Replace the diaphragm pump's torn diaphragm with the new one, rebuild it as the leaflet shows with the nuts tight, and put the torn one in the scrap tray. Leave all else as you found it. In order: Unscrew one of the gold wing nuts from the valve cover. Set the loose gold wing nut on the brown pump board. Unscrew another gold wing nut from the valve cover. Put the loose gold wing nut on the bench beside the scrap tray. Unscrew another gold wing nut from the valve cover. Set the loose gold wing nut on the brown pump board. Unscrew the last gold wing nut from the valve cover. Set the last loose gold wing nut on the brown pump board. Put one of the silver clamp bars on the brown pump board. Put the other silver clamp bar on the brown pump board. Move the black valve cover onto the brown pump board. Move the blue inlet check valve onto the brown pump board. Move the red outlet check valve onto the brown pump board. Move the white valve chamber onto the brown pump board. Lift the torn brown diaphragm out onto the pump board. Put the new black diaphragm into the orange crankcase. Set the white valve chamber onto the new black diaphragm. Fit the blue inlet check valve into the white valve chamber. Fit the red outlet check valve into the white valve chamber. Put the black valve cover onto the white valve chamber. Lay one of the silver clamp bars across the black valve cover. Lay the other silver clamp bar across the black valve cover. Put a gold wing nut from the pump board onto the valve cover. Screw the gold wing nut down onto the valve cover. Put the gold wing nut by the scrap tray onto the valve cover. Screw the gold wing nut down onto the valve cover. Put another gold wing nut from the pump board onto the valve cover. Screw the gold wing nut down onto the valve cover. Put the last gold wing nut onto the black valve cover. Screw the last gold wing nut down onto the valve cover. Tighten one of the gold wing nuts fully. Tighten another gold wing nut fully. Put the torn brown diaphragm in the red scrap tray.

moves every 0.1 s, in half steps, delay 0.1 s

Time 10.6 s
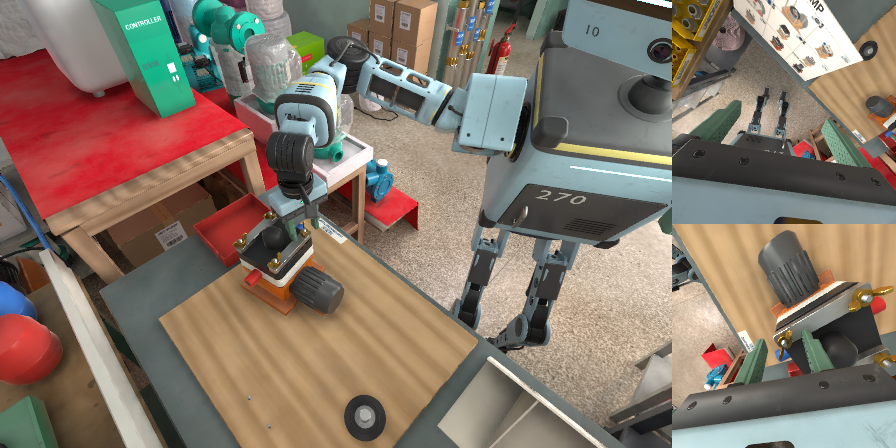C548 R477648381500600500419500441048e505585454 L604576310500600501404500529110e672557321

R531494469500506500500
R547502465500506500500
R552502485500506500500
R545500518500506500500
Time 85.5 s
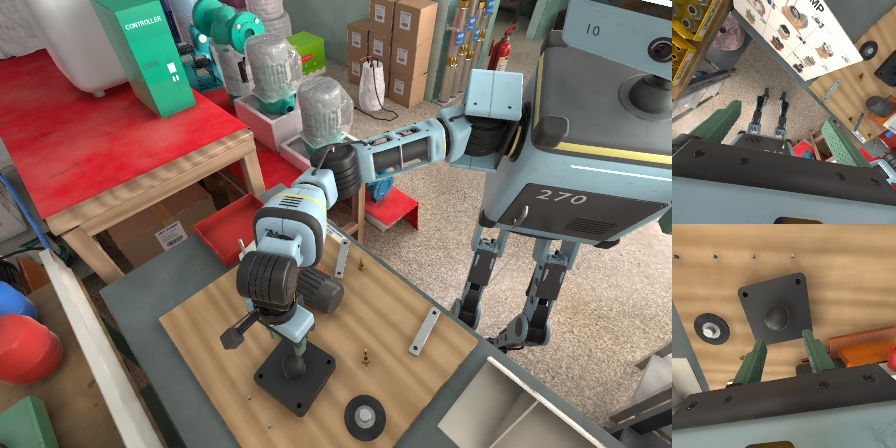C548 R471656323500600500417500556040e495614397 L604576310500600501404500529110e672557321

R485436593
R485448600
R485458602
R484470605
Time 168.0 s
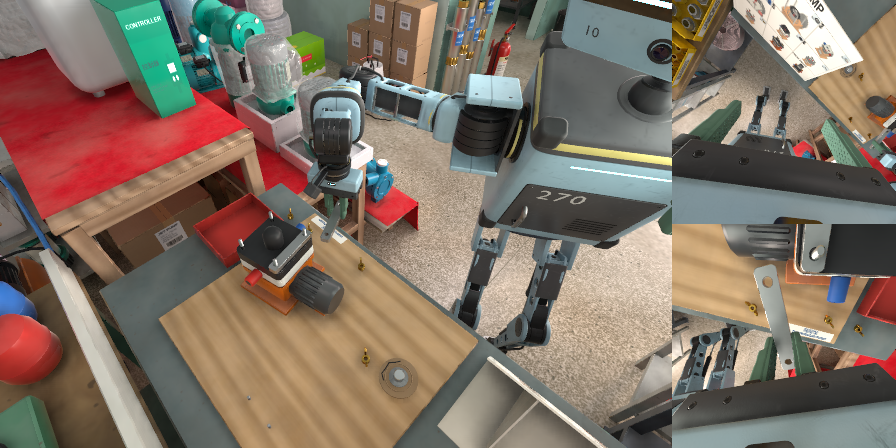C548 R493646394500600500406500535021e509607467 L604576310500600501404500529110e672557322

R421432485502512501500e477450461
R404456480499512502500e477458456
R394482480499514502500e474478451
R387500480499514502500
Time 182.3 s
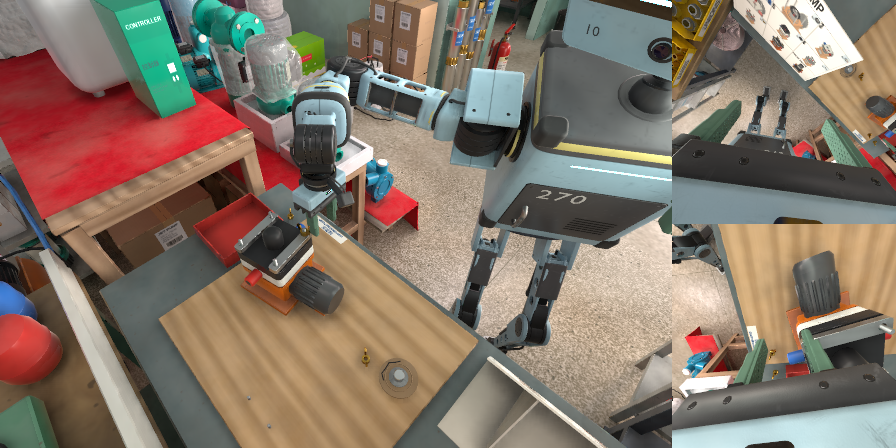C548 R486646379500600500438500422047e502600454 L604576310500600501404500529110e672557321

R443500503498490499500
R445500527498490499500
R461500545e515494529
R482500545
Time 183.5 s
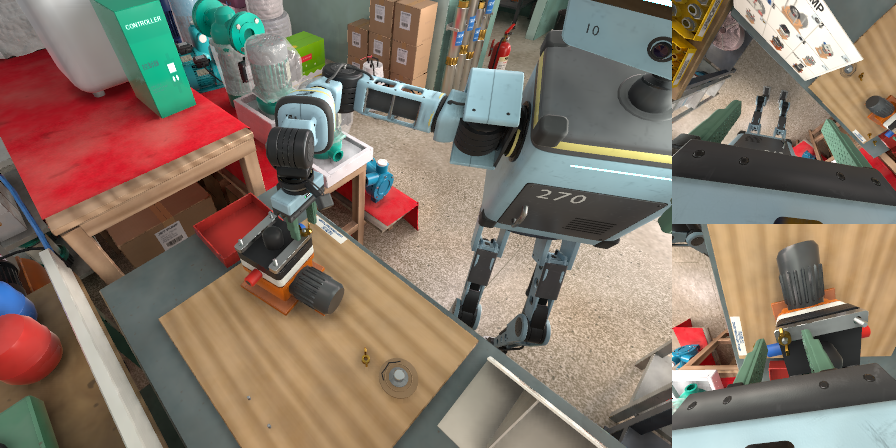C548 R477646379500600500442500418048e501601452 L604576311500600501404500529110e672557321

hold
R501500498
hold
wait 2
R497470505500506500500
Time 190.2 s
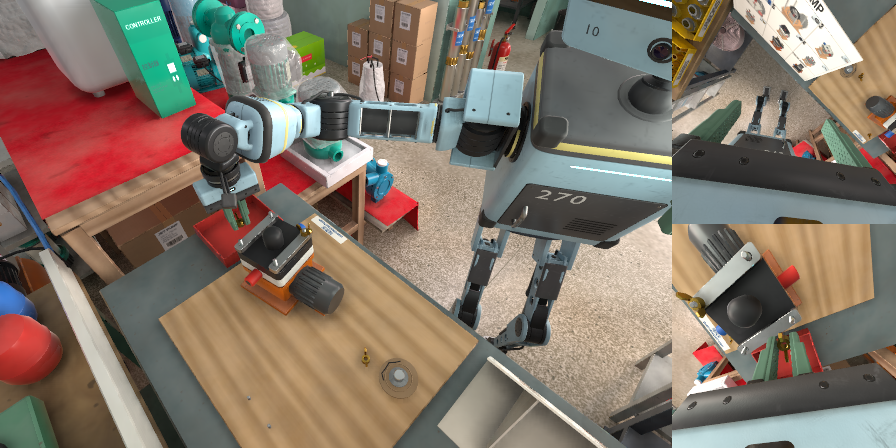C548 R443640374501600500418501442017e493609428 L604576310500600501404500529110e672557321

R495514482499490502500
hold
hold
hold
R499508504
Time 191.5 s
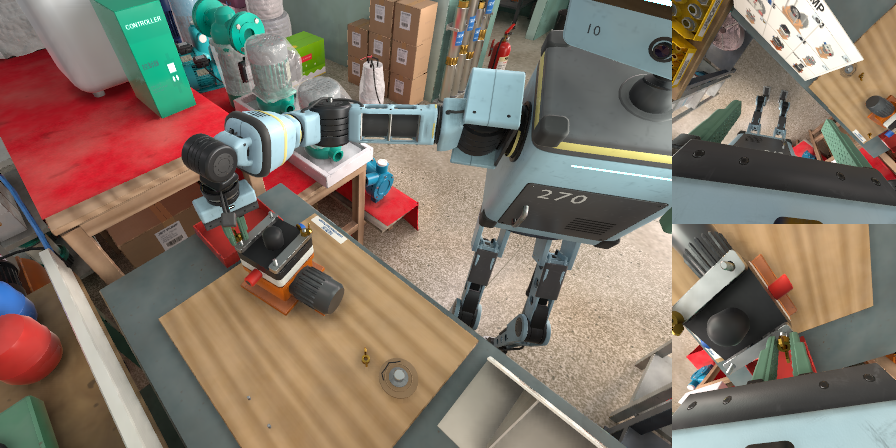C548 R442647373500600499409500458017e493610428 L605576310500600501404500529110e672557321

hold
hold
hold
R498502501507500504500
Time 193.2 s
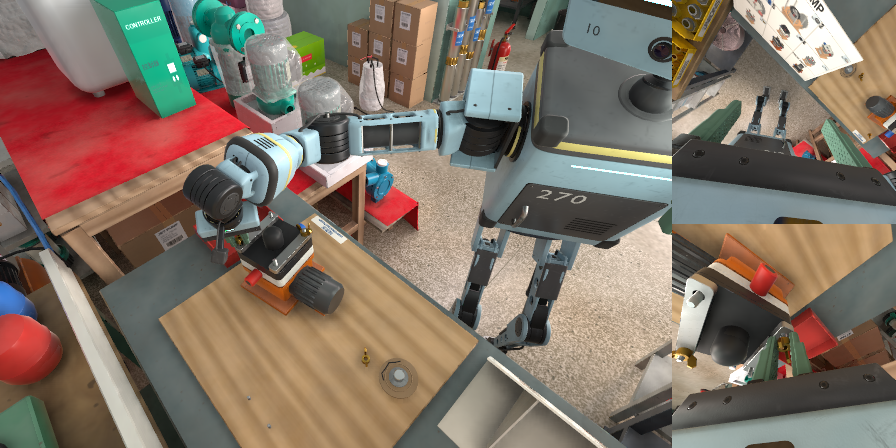C548 R442648373492595531403500475017e493612416 L604576310500600501404500529110e672557321

hold
hold
hold
R498502501500500500519
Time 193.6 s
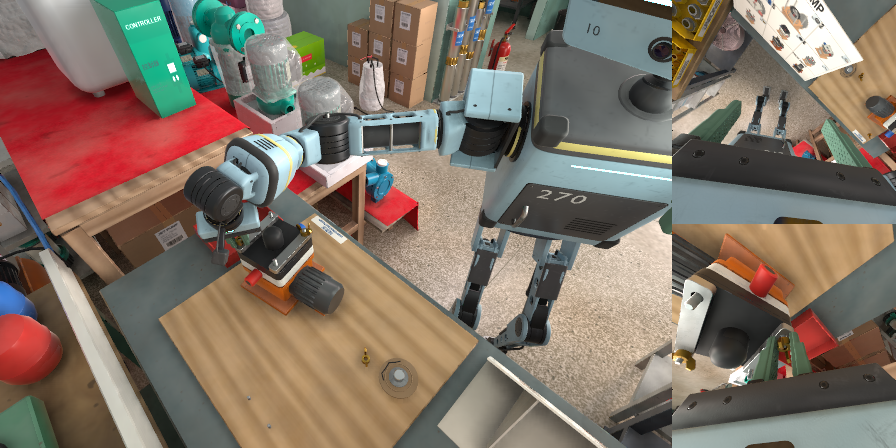C548 R442649373492595531403500475017e493612416 L604576310500600501404500529110e672557321

hold
hold
hold
R502498501494500498500
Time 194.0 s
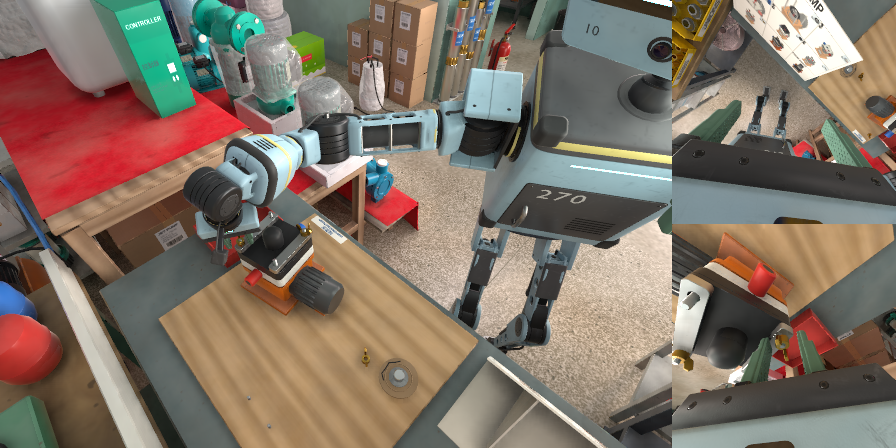C548 R442649373492595531403500475036e493612416 L604576310500600501404500529110e672557321

R502498501483496493500
R499498502475494491500
R499498502471494492500
R502496501471494492500
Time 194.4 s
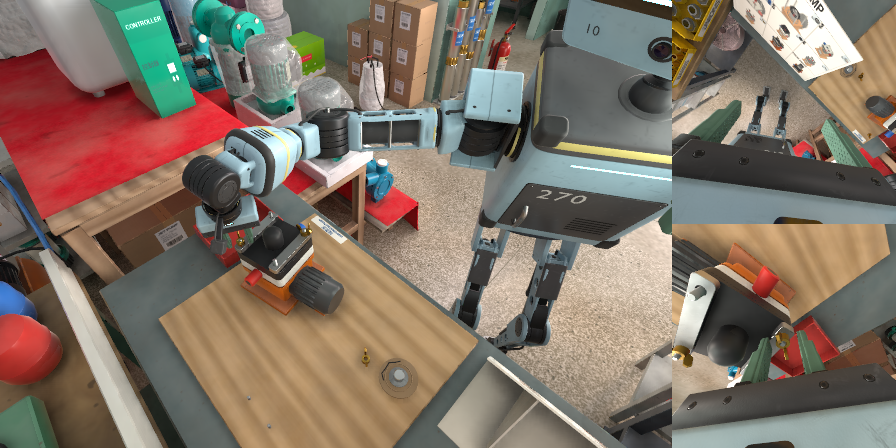C548 R442649374496599516404500472036e493611423 L604576310500600501404500529110e672557321

R502494501471492492500
R501496498477494494500
hold
hold
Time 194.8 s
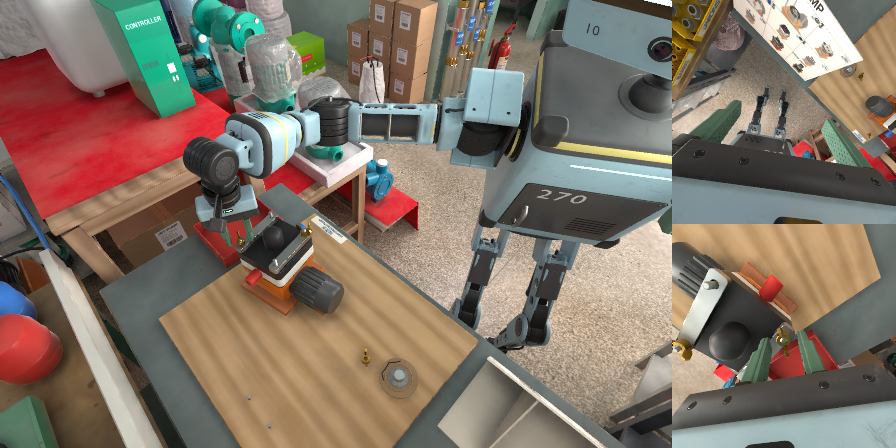C548 R442648374499600500405499468036e494609429 L604576310500600501404500529110e672557321

hold
hold
R502500499501498498500
hold
R502502499500496500500
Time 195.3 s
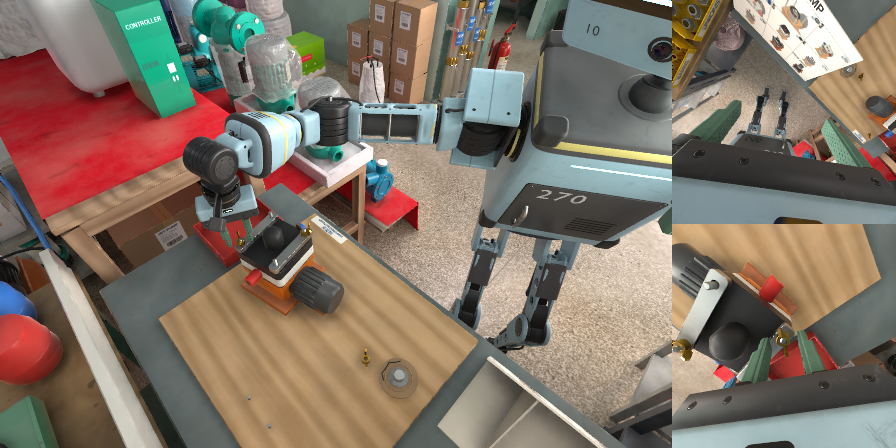C548 R442648373500600500405500468036e493609428 L604576310500600501404500529110e672557321

R501504498
R500504500500498500464
hold
hold
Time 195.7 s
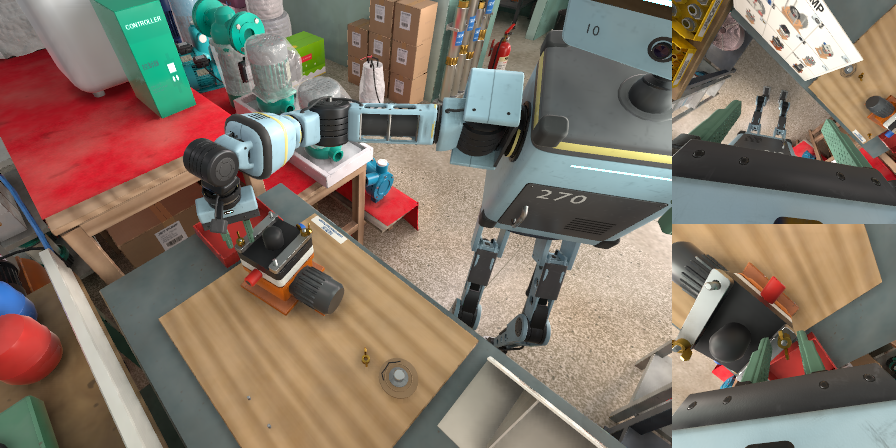C548 R443649373500600500406500466022e494609429 L604576310500600501404500529110e672557321

hold
hold
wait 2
R502502501
R502502501500526500500
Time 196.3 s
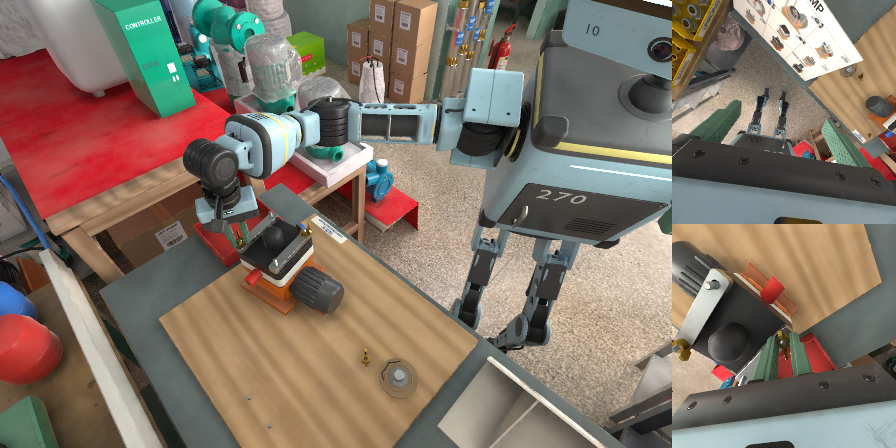C548 R442649373500600500406500466017e494609429 L604576310500600501404500529110e672557321

R502502501501570498500
R502502501501576498500
R502502501500542500500
R500502500500512500500
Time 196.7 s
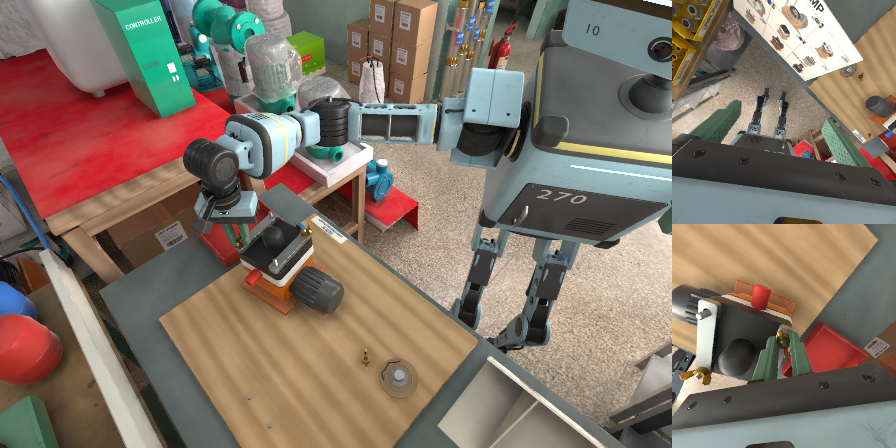C548 R442649373500600500400500506017e494609429 L604576310500600501404500529110e672557321

hold
hold
R502500501500500500531
R499498502
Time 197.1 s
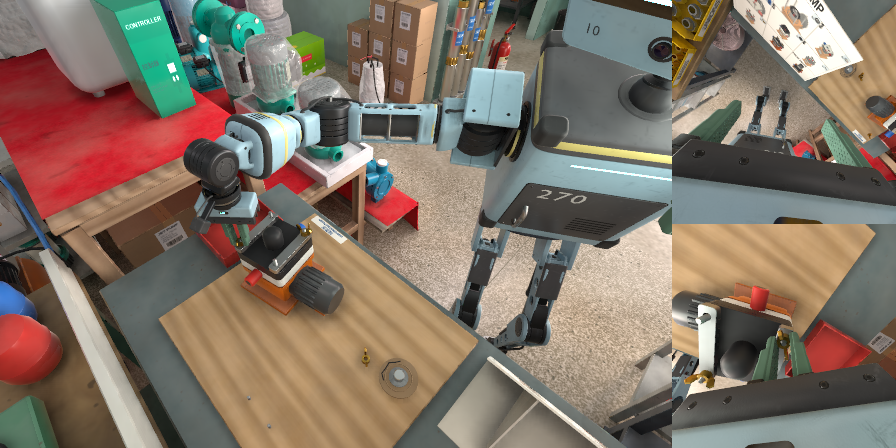C548 R443649373500600500400500507025e494609429 L604576310500600501404500529110e672557321

R495488503
R488482497499498504500
R482486474499494504500
R473494455499492502500
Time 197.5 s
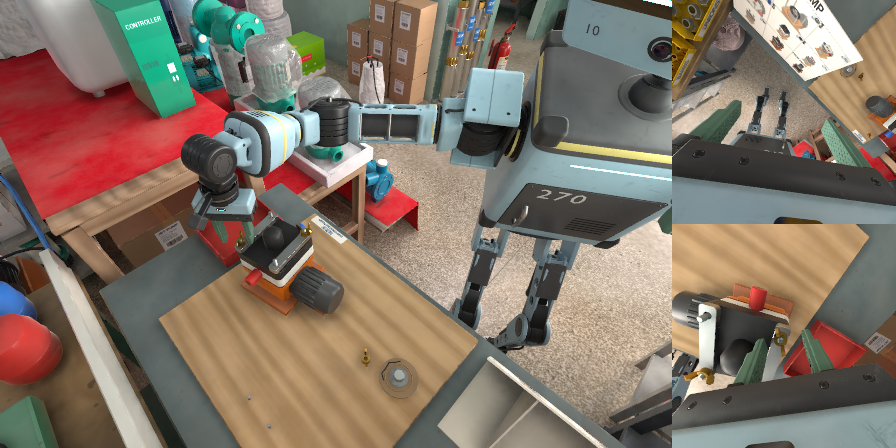C548 R440646372498600499400498506048e493610426 L604576311500600501404500529110e672557321

R461500460500490500500e499504427
R454500486500490500500e500492440
R456498517499490502500
R466500541499490502500
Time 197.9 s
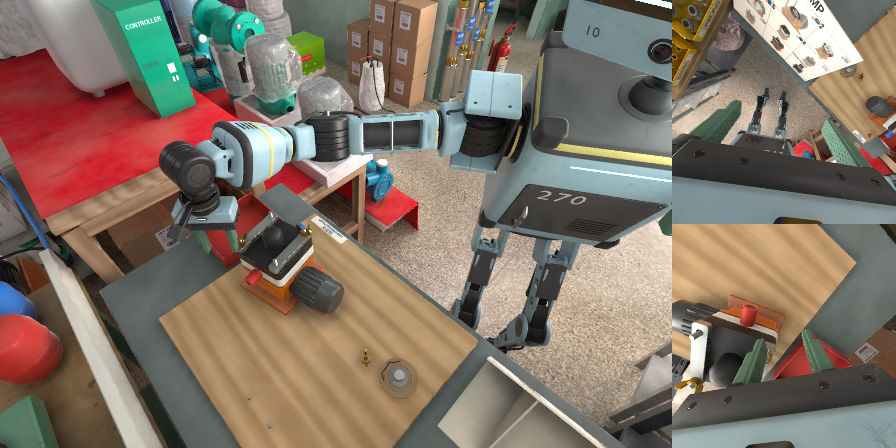C548 R432646368499600499400499498048e493609413 L604576310500600501404500529110e672557321

R487500557501490502500
R507502558502490501500
R527502545500490500500
R544500520500490500500
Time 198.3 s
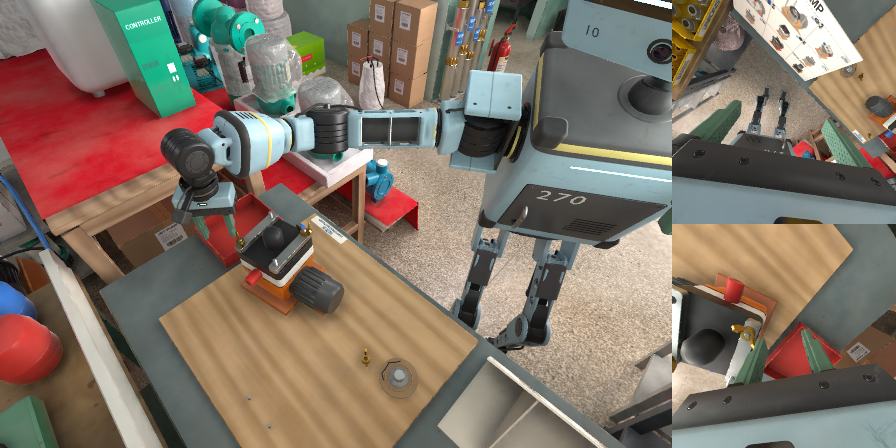C548 R433646378498600499400498491047e493609425 L604576310500600501404500529110e672557321

R548500490500490500500
R543500464501490498500
R526500443501488498500
R505500435501488498500
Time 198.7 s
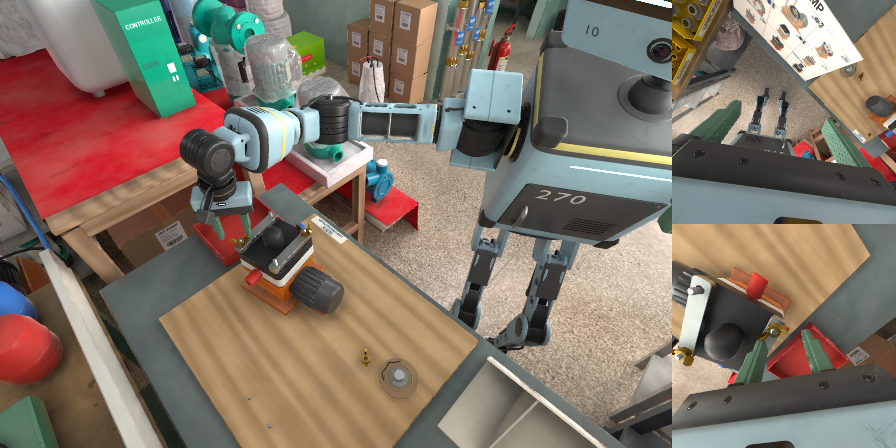C548 R440646373498600500401498483047e493609427 L604576311500600501404500529110e672557321

R482498443498490499500
R463498461500490500500
R454498494500490500500
R455500521499490502500
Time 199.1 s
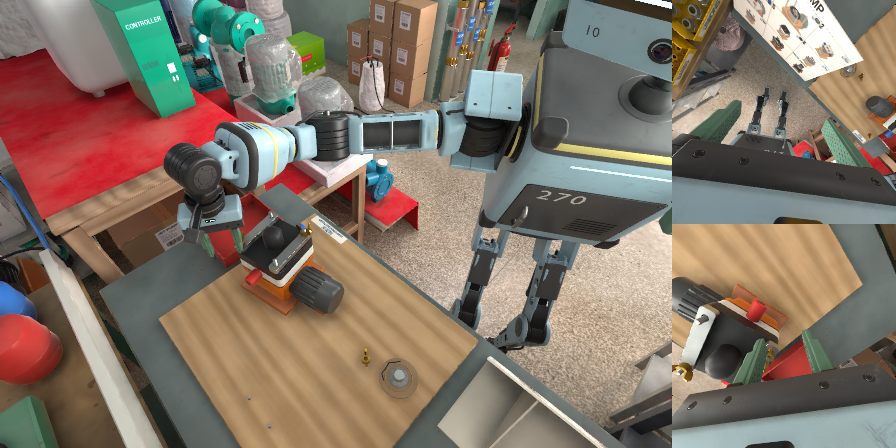C548 R435646365499600500403499475048e493610412 L604576310500600501404500529110e672557321

R467500547499492502500
R486502558499490502500
R508502556502490501500
R531502539502490501500
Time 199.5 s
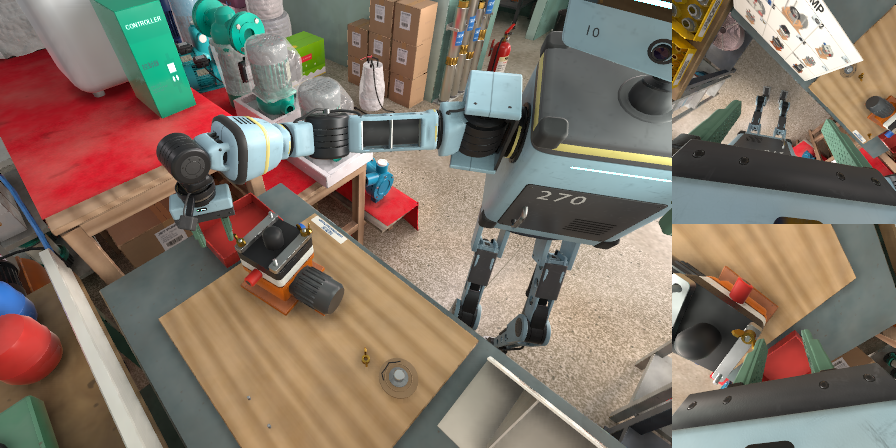C548 R431646375498600499405498469047e493610420 L604576310500600501404500529110e672557321

R547500511502490501500
R551500487501490498500
R544500460501490498500
R526500443501490498500
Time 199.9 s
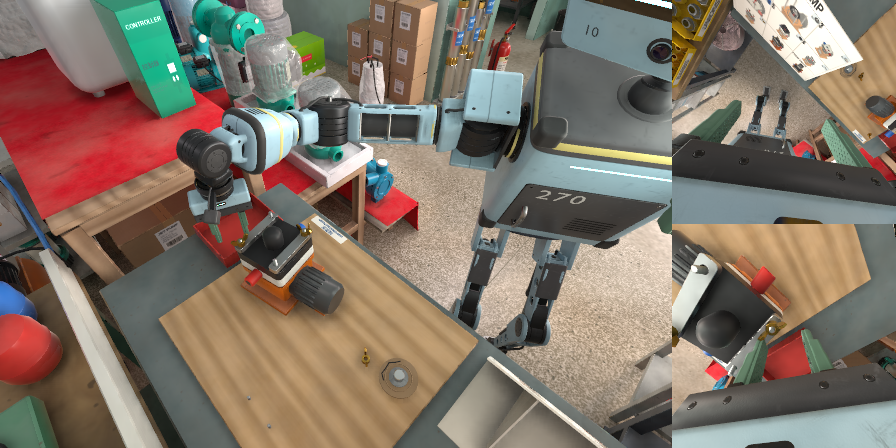C548 R440646374498600500407498462047e493609428 L604576311500600501404500529110e672557321

R505500437500488500500
R481498447500490500500e497500433
R461498475500490500500
R451498499499490502500
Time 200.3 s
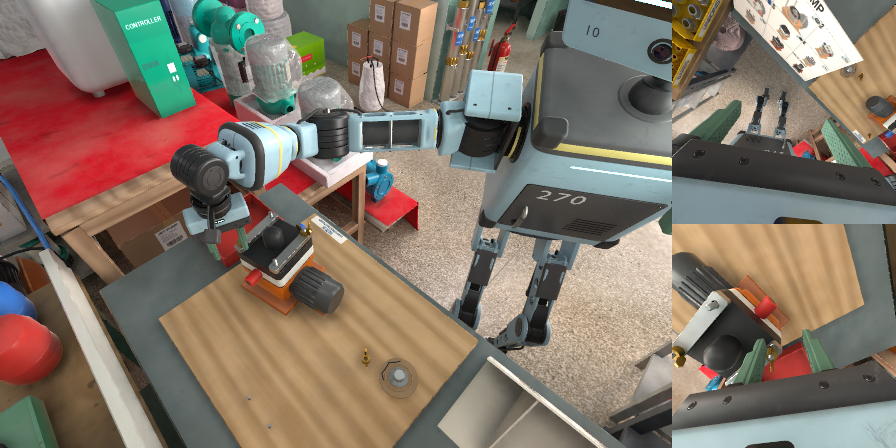C548 R438646363499600500411499455048e493610415 L604576310500600501404500529110e672557321

R453500529499490502500
R465500546499490502500
R487502557500490500500
R511502551500490500500
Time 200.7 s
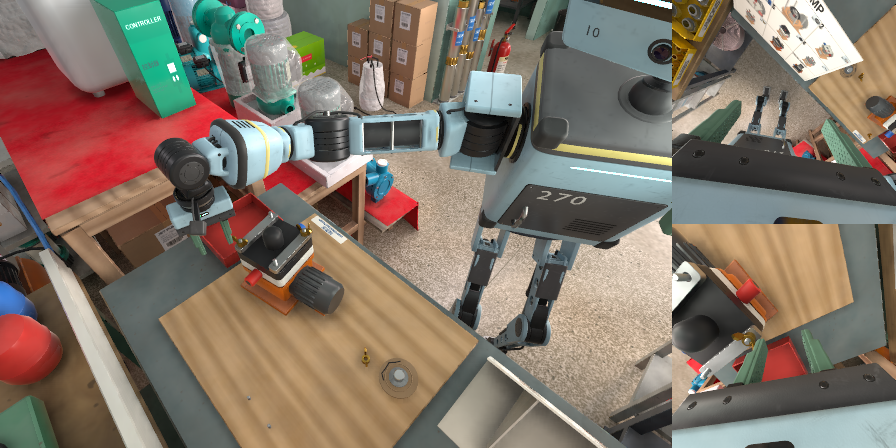C548 R431646371499600499415498448047e493609415 L604576310500600501404500529110e672557321

R535500530502490501500
R552500508502490501500
R555502480501490498500
R547500457501490498500
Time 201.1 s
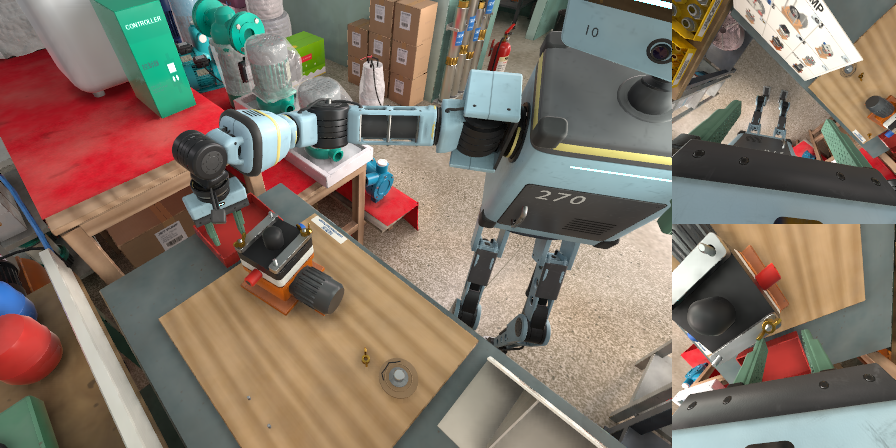C548 R439646374498600499418498442047e493609427 L604576311500600501404500529110e672557321

R526500443
R506498448
R499500502501500498500
R502502554501500496500
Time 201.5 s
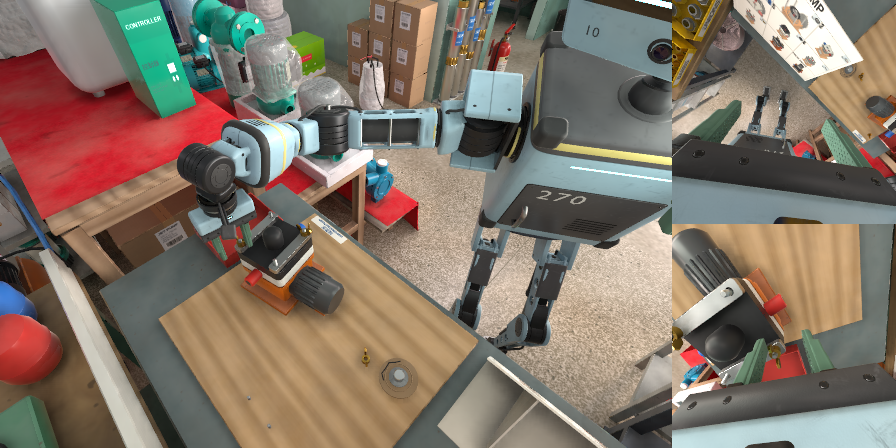C548 R442646366499600500420499440048e493610422 L604576310500600501404500529110e672557321

R503500557
hold
hold
hold
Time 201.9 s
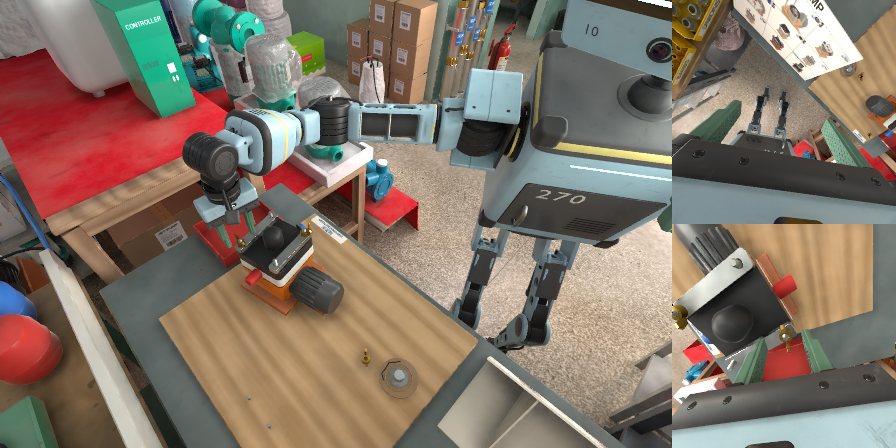C548 R443646373500600500420500440048e493609428 L604576310500600501404500529110e672557321

hold
R499500504
R499500504
R497500503
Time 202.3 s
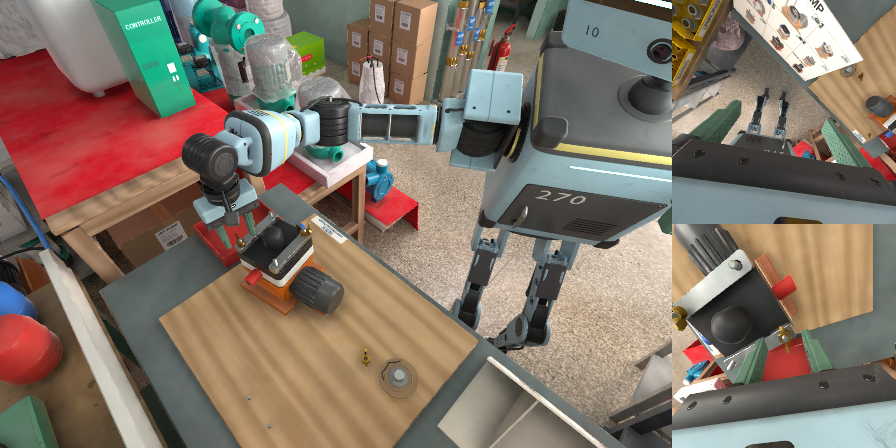C548 R443646373500600500420500440048e493609428 L604576310500600501404500529110e672557321

R497500503
R499500502
hold
hold
R501512498500496500487
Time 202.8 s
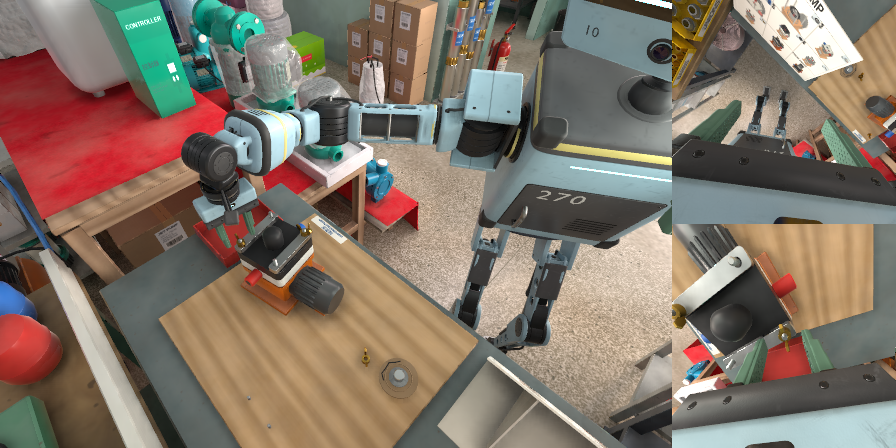C548 R442646374500600500420500440048e493609429 L604576310500600501404500529110e672557321

R501520496500494500500
R501518496500494500500
R501508498500494500500
R500502500
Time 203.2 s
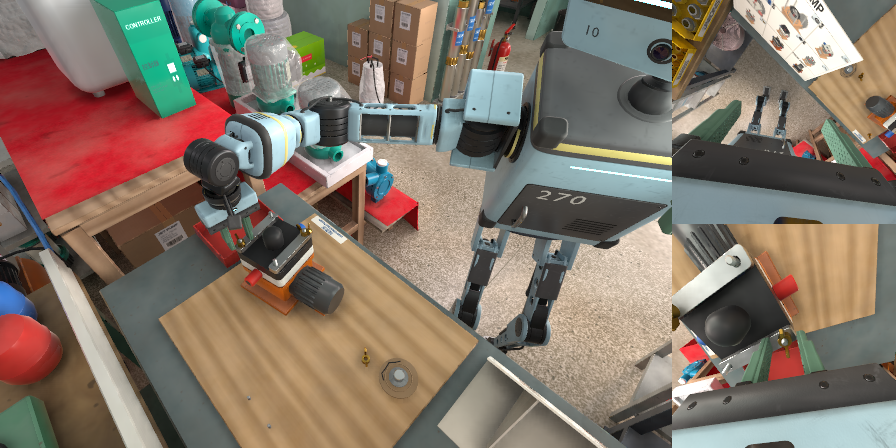C548 R442649373500600500423500437035e494609429 L604576310500600501404500529110e672557321

hold
hold
R500500500500500500465
hold
hold
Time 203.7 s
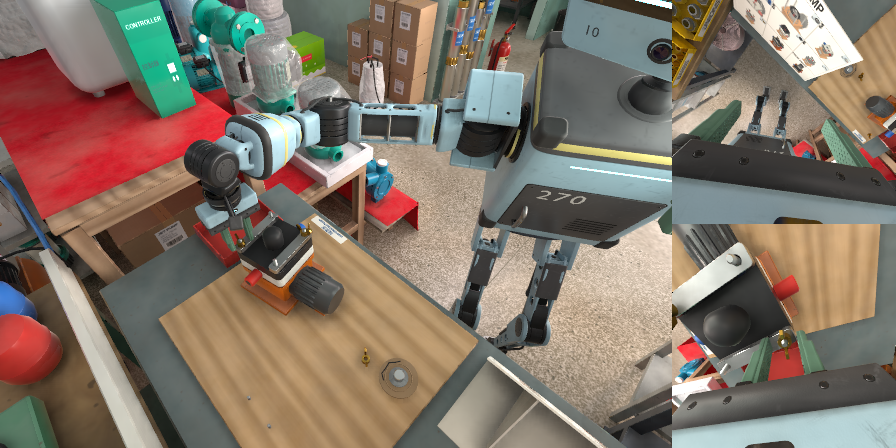C548 R442649373500600500423500436022e494609429 L604576310500600501404500529110e672557321

hold
hold
hold
R502500501501520498500
R502500501501560498500
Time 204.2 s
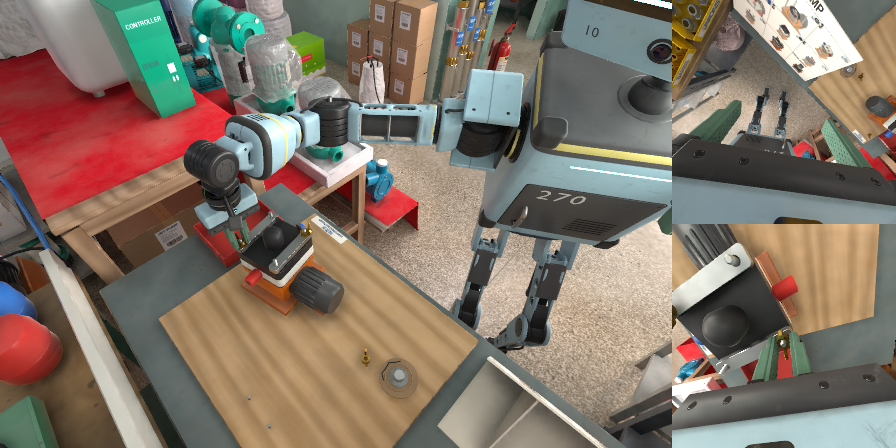C548 R442649373500600500422500437017e493609429 L604576310500600501404500529110e672557321

R501500502501588498500
R501500502501596498500
R501500502501598498500
R502500501501598498500
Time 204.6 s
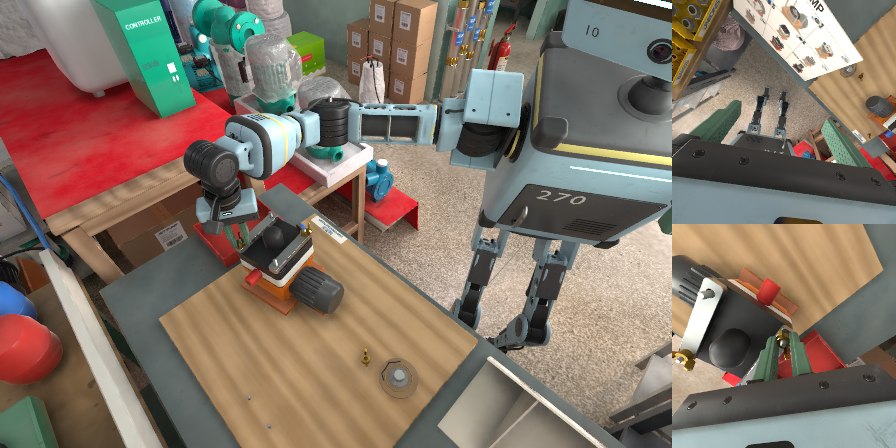C548 R442649373500600500400500494017e494610429 L604576310500600501404500529110e672557321

R500500500500576500500
R500500500500538500500
R500500500500512500500
hold
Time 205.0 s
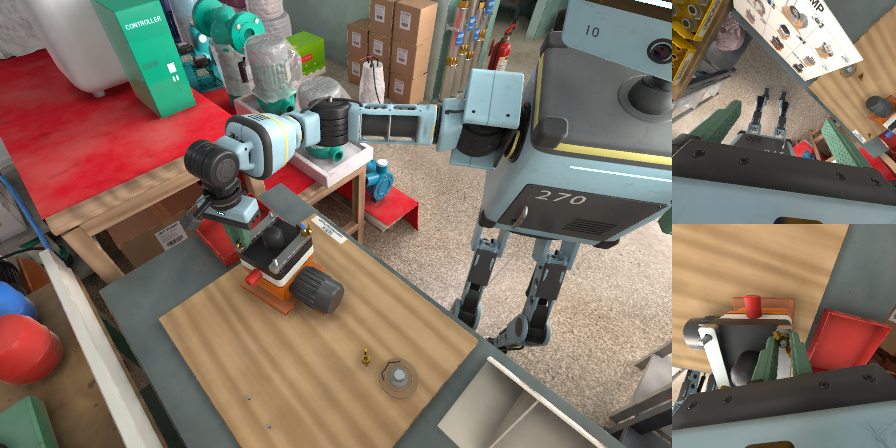C548 R443649373500600500407500537017e494610429 L604576310500600501404500529110e672557321

hold
hold
hold
R499500496
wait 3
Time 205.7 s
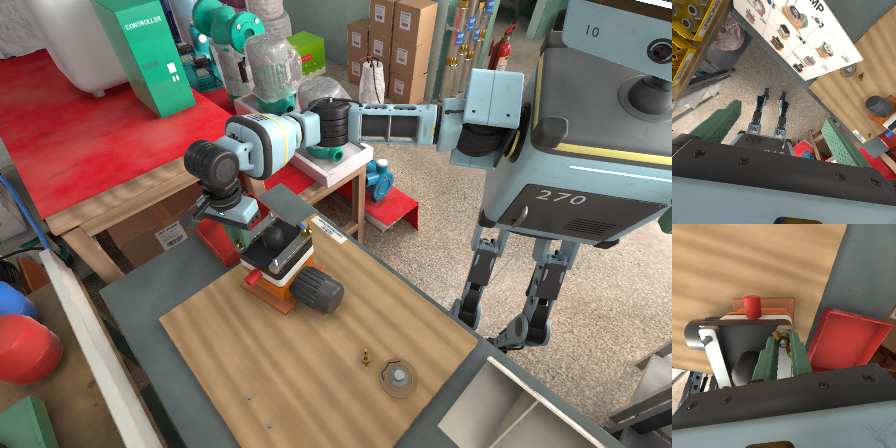C548 R443649373500600500407500537017e493610429 L604576311500600501404500529110e672557321

R501500496500544500500
R501500496500586500500
R501500496500604500500
R501500498500604500500
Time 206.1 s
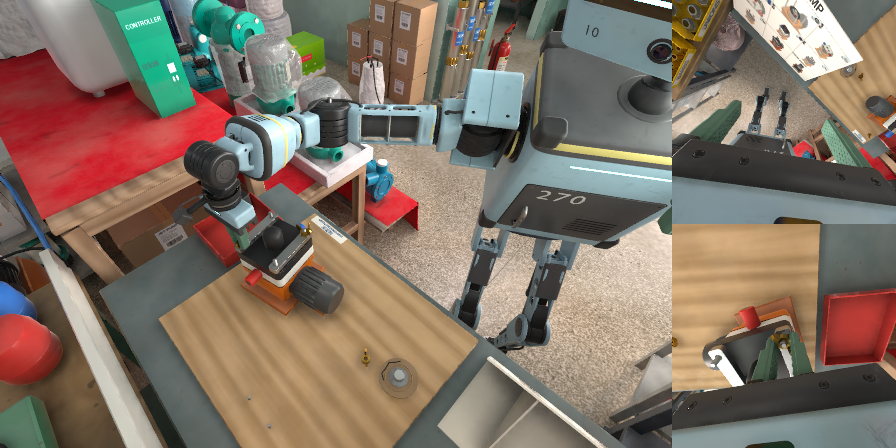C548 R443649373500600500436500577017e493610428 L604576310500600501404500529110e672557321

R501500498500604500500
R501500498498600499500
R501500498498566499500
hold
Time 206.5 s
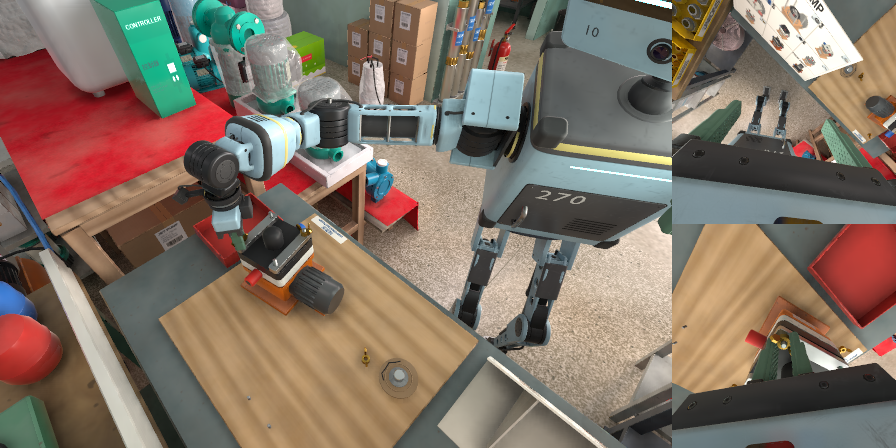C548 R443649373500600500492500600017e493610428 L604576310500600501404500529110e672557321

R501500498500510500500
hold
hold
R502500499500528500500
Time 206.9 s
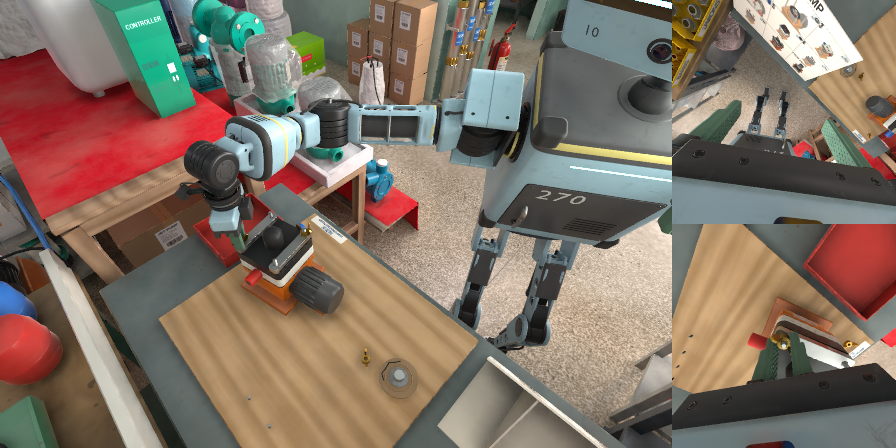C548 R443649373500600500495500600017e493610428 L604576310500600501404500529110e672557321

R502500499500546500500
R502500499499538498500
hold
hold
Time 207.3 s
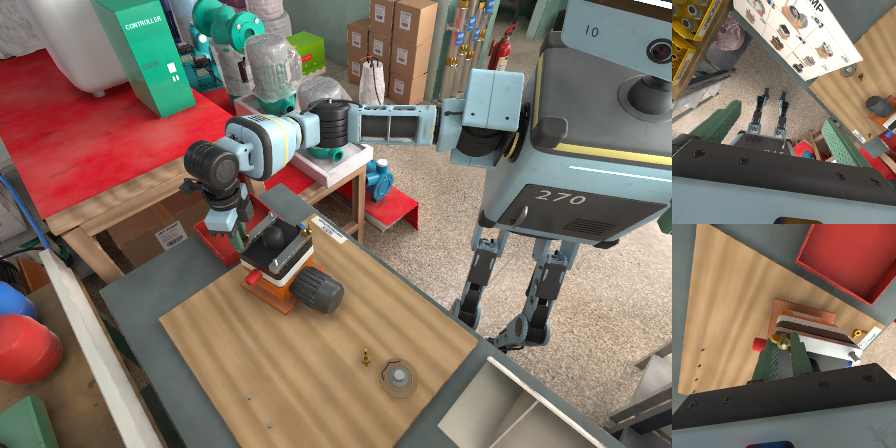C548 R443649373500600500514500599017e493610428 L604576310500600501404500529110e672557321

R502500499500508500519
hold
hold
hold
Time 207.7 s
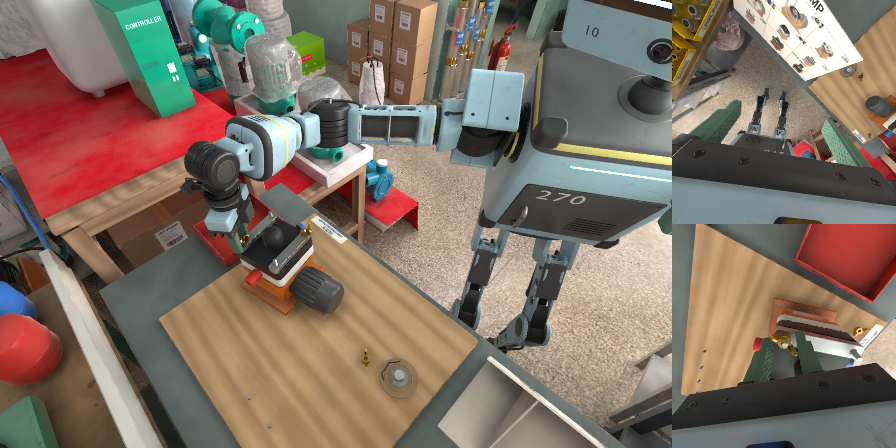C548 R443649372500600500517500599036e493610429 L604576310500600501404500529110e672557321

hold
hold
hold
R499468502500496500500
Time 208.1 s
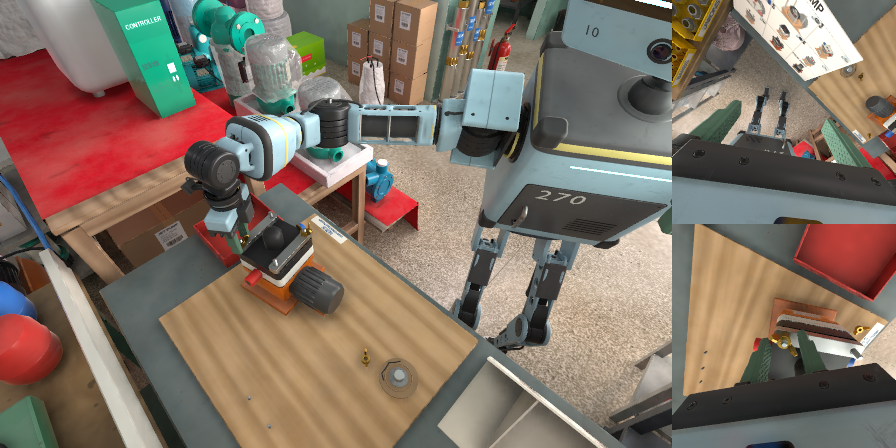C548 R443649373500600500517500598036e493610429 L604576310500600501404500529110e672557321

R504440507500488500500
R519440528500470500500
R538458550500452500500
R553476572500442500500
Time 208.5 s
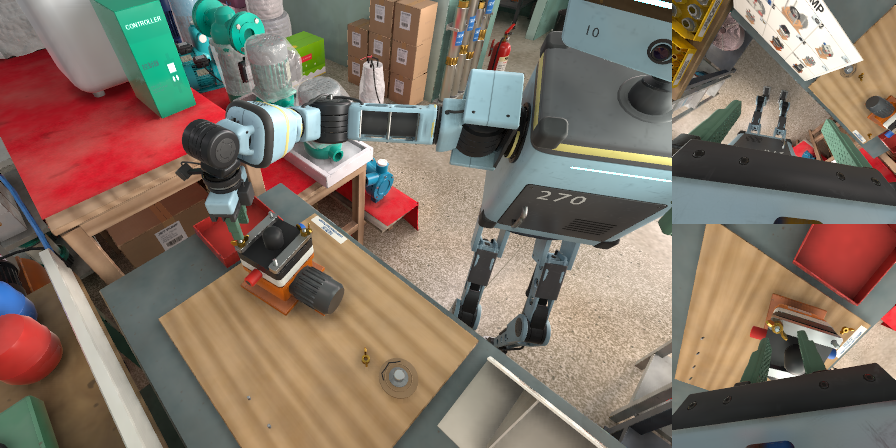C548 R447638378500600500497500600036e494607434 L604576310500600501404500529110e672557321

R562492583500440500500
R566510586501440498500e546456612
R566526584501442498500e553468603
R562546579501442498500
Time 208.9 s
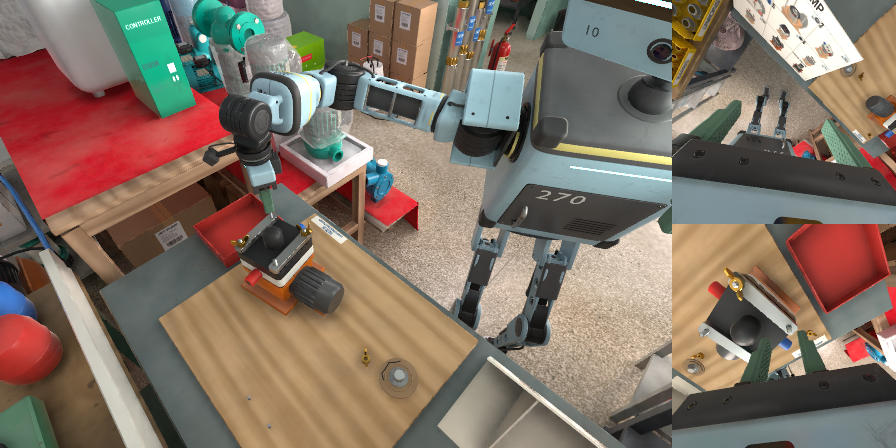C548 R460639395499600500455499589036e504598458 L604576310500600501404500529110e672557321

R555560571499442498500
R548574561499440496500
R538584550501442498500
R531596537500442500500e526508534
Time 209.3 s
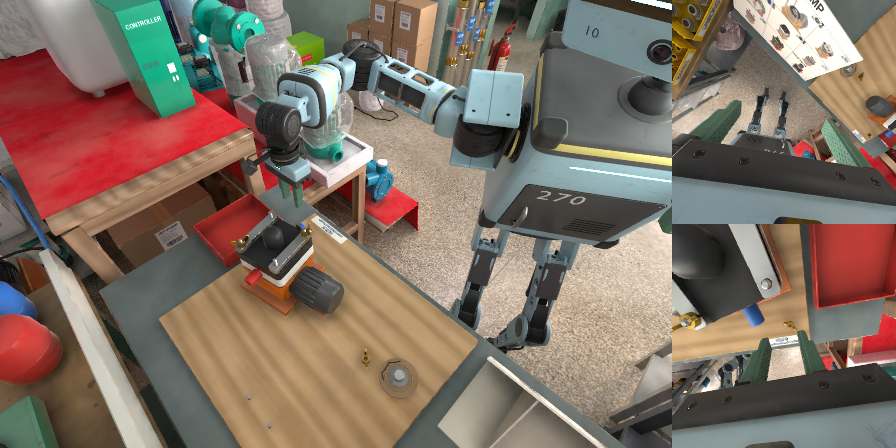C548 R470654409500600500421500562036e514595472 L604576310500600501404500529110e672557321

R523600529498442499500e517514523
R516598519498442499500e504514507
R509592511500442500500e495514497
R505574503500442500500
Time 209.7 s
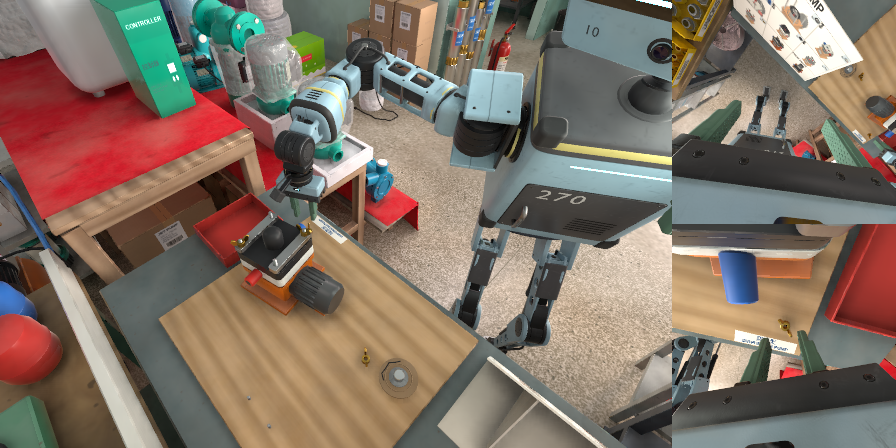C548 R474675413500600500403500522036e516598474 L604576310500600501404500529110e672557321

R501552502500446500500
R499526502500466500500
R500508500
R500500500
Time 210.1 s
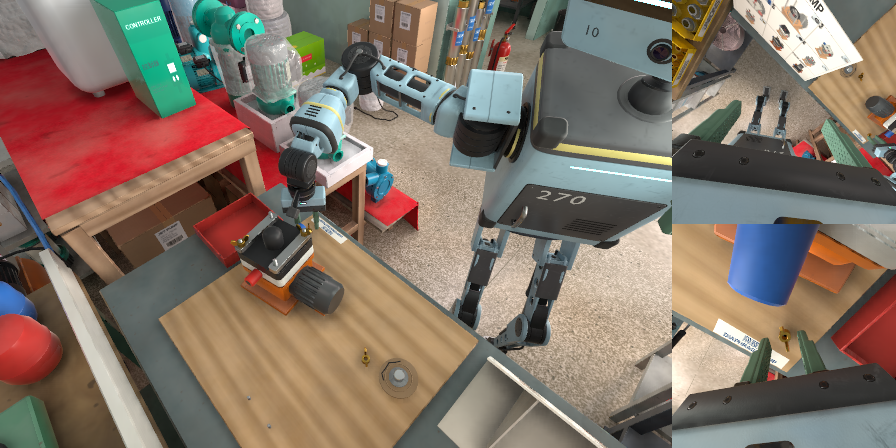C548 R474682414500600500400500496036e514599473 L604576310500600501404500529110e672557321

hold
hold
hold
R499518504498496499500
R500534506498494501500
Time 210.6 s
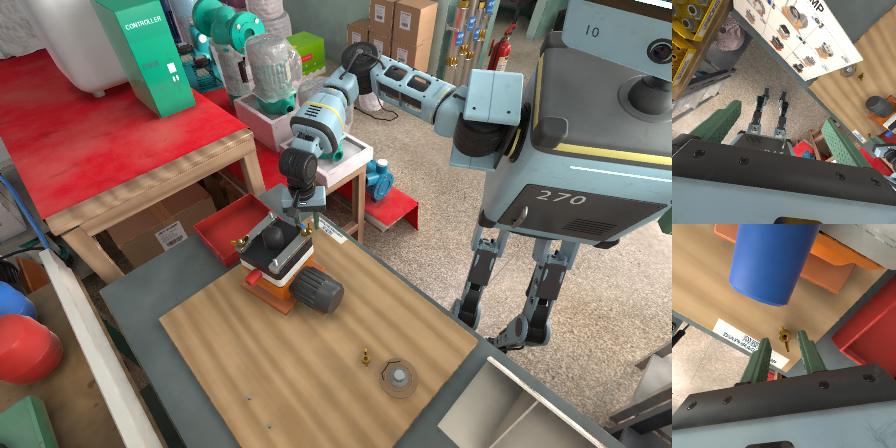C548 R474684414500600500400500496036e514599473 L604576310500600501404500529110e672557321

R501536504
R502526501500498500500
R500514500
hold
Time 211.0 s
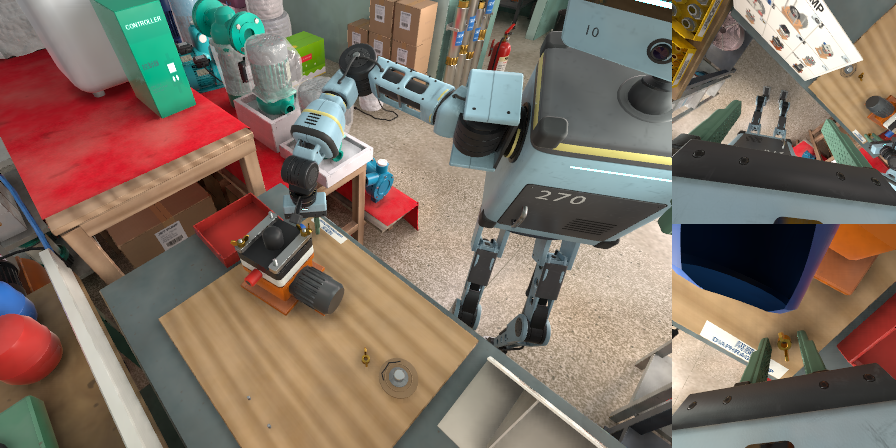C548 R474689415500600500400500493036e513600471 L604576310500600501404500529110e672557321

hold
R500502500500500500464
hold
hold
hold
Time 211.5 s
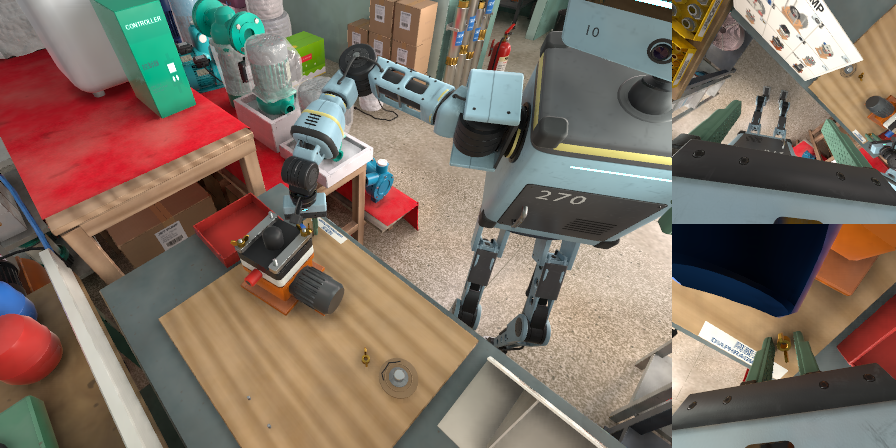C548 R474689414500600500400500493017e513600471 L604576310500600501404500529110e672557321

R502502501
hold
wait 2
R502476501501494498500e506502508
R500448500501486498500e514496516
